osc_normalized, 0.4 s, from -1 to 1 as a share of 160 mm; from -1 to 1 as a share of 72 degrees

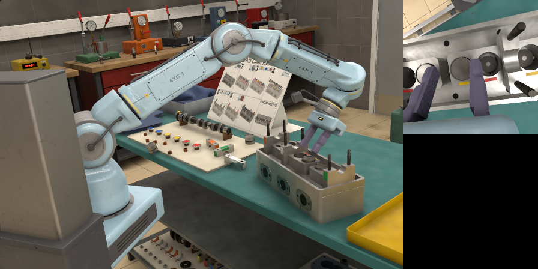R 359 -453 141, -45 48 -75, 74 68 0, 41. Base. Camera -688 -627 535, 87 39 -32, 38 -92 -9

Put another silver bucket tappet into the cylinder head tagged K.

[0.042, 0.119, 0.407, -0.017, -0.016, 0.007, -0.31, 0.000, 0.000, 0.000]
